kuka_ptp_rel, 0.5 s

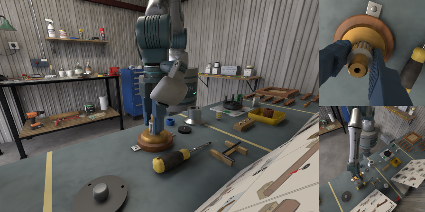R joints 51 54 88 0 38 43, 415 -481 918, 0 1 -100, 100 -8 0, 32. Torso joints 305. Base. Camera 709 -718 1103, -73 61 -30, 65 76 -1

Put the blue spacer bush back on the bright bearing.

PTP_REL {A1 -0.08, A2 0.03, A3 0.02, A4 -0.05, A5 -0.19, A6 -0.04}
GRIP(46.2)
